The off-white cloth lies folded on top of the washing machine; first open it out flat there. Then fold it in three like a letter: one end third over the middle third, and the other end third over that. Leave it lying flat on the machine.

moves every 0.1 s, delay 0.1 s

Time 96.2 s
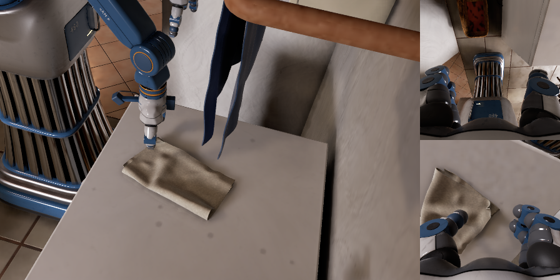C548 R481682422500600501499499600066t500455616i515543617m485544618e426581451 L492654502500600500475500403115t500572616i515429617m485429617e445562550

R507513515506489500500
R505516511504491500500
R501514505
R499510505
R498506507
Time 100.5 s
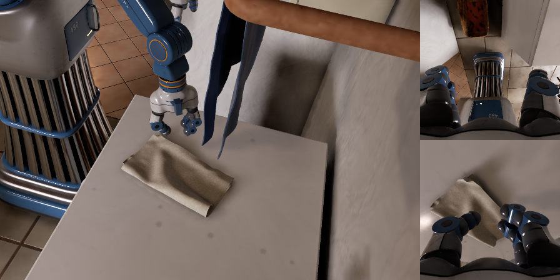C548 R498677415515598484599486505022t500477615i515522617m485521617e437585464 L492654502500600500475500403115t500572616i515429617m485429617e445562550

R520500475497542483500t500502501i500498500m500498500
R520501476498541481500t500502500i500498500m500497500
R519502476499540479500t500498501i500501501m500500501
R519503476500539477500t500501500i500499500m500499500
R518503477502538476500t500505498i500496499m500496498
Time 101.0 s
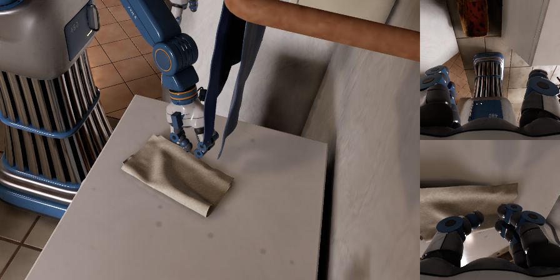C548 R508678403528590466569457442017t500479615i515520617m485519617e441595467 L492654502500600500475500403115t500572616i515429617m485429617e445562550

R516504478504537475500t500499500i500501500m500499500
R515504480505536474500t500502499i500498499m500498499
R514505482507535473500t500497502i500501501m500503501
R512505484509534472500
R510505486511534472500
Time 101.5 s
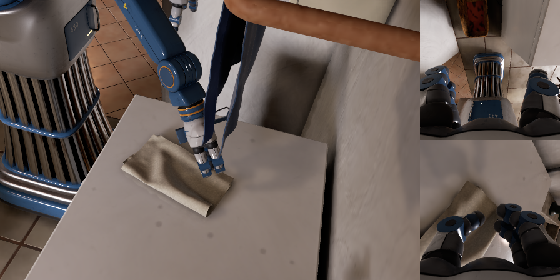C548 R517681392540577451492450414015t500480615i515519616m485518616e444609468 L492654502500600500475500403115t500572616i515429617m485429617e445562550

R508505489511530474500
R505503494507518483500
hold
hold
R499500500500500500500
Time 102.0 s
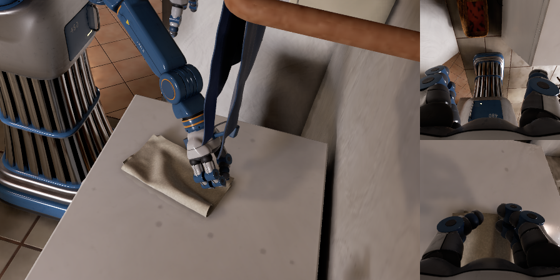C548 R520682388544571445448470420018t500479616i515520617m485520617e444615468 L492654502500600500475500403115t500572616i515429617m485429617e445562550

hold
R499501500
R496508501
R494515502
R496516502
R498514501
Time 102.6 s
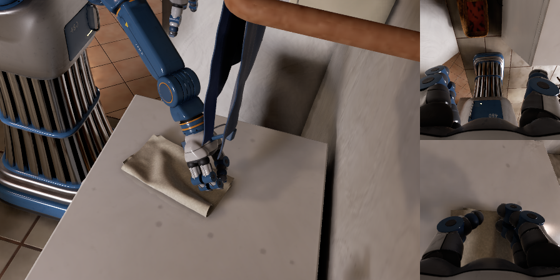C548 R518688389544571445448470420018t500479616i515520617m485520617e444617468 L492654502500600500475500403115t500572616i515429617m485429617e445562550

R499510500
R499507500t500497500i500503500m500503500
R499503498502500499500t500496500i500504500m500504500
R498500497504500498500t500497500i500503500m500503500
R497500496504500497500t500492500i500507500m500506500
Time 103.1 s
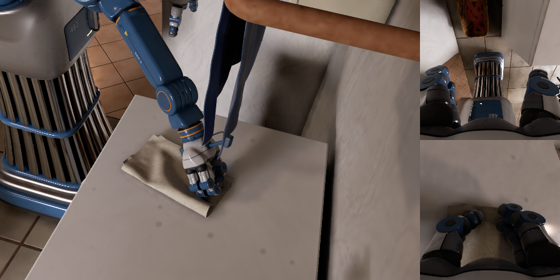C548 R518691388545572447448473419023t500477616i515522617m485522617e442619465 L492654502500600500475500403115t500572616i515429617m485429617e445562550

R497500496504500497500t500495500i500503500m500503500
R497500496504500498500t500489499i500508500m500507500
R497500496503500498500t500493500i500503500m500503500
R497499496503500498500t500489499i500508500m500508500
R497499496t500492500i500504500m500505500
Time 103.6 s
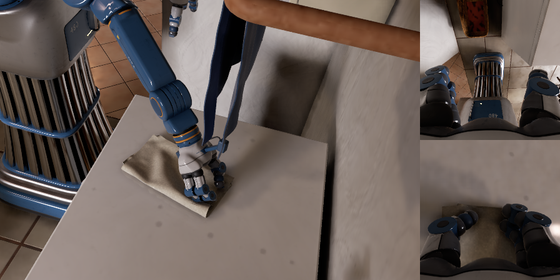C548 R516691386549573451447480418037t500468615i515528617m485528617e440617460 L492654502500600500475500403115t500572616i515429617m485429617e445562550

R497500496502500499500t500488499i500509500m500509500
R497500496503500498500t500492500i500505500m500505500
R497500496503500498500t500488499i500509500m500509500
R497500496502500499500t500491500i500505500m500506500
R498500497502500499500t500488499i500510500m500510500
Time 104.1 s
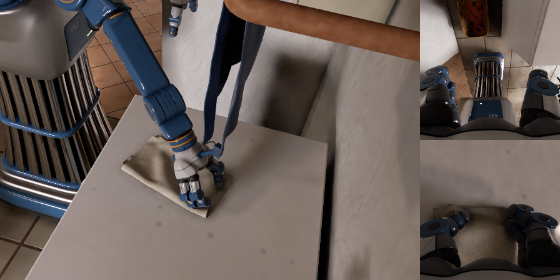C548 R515691383550574455446486417062t500453614i515538617m485538617e438616457 L492654502500600500475500403115t500572616i515429617m485429617e445562550

R498500497502500498500t500493500i500505500m500506500
R498500498t500491500i500508500m500509500
R498500498501500499500t500498501i500506500m500509500
R499497499t500502501m499508500
R499493500501500500500t500505501m499507500
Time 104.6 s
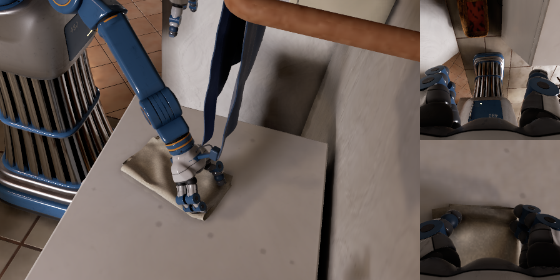C548 R514691382552574457446489417079t500445615i515547617m485548617e437616454 L492655502500600500475500403115t500572616i515429617m485429617e445562550

R498487502t500505501m499502500
R494483504t500503501i500498500m500497500
R489478508t500504500i500495500m500494500e500462504
R486477511t500501500i500501500m500498500
R491485508i500502500
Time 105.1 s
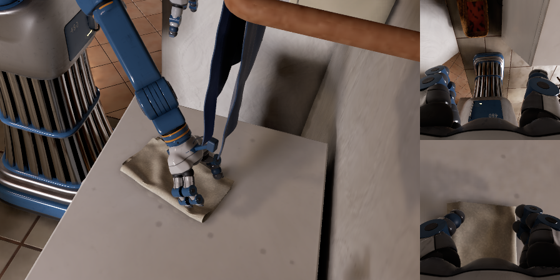C548 R511682385552574457446490416073t500451616i515545617m485547617e436599455 L492654502500600500475500403115t500572616i515429617m485429617e445562550

R496495503
hold
hold
R490485508t500497500i500503500m500503500
R480471515t500492500i500508500m500508500
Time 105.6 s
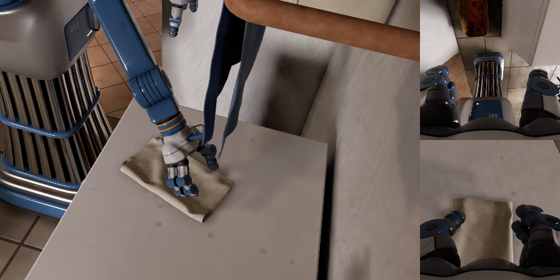C548 R507678387552574457446490417075t500450616i515548617m484548617e434593455 L493655502500600500475500403115t500572616i515429617m485429617e445562550

R477469518502500502500t500487500i500513500m500513500
R478476518504500505500t500485500i500514500m500514500
R482484515508500509500t500484500i500516500m500517500
R485487512511501512500
R486488511511501514500
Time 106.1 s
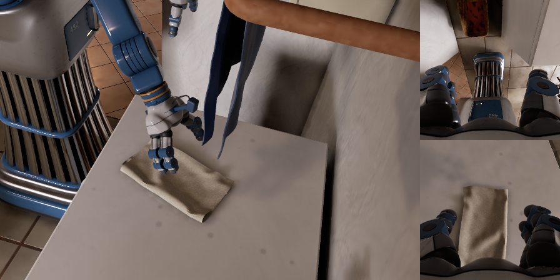C548 R498667395545582464447492416111t500432617i515566618m484566618e433577465 L492655502500600500475500403115t500572616i515429617m485429617e445562550

R485489511511501515500i500503500
R485489511512501515500t500499500i500501500
R485490512512501514500
R485490511512501514500
R485490511512501515500
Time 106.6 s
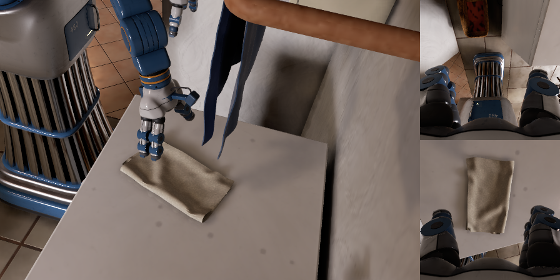C548 R489660402519597486447498415114t500428616i515570618m485571617e436579468 L492654502500600500475500403115t500572616i515429617m485429617e445562550

R485491511511501515500
R486491511510501513500
R491494507507501509500
R496498502
hold
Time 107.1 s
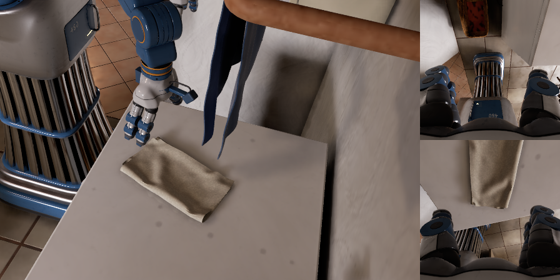C548 R484656406500600500446500416114t500428616i515570618m484571617e437584465 L492654502500600500475500403115t500572616i515429617m485429617e445562550

hold
hold
hold
hold
hold
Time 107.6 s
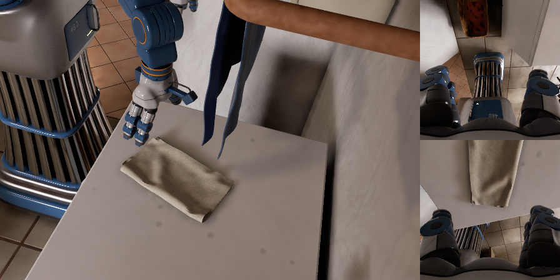C548 R484657406500600500446500416114t500428616i515570618m484571617e437584465 L492654502500600500475500403115t500572616i515429617m485429617e445562550

hold
hold
hold
hold
hold
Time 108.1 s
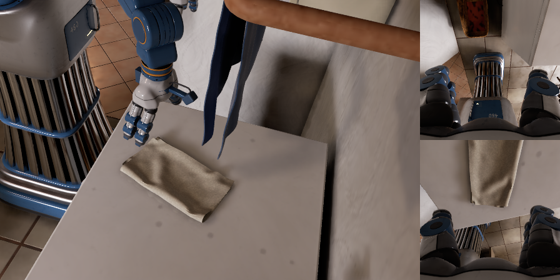C548 R484657406500600500446500416114t500428616i515570618m484571617e437584465 L492654502500600500475500403115t500572616i515429617m485429617e445562550

done
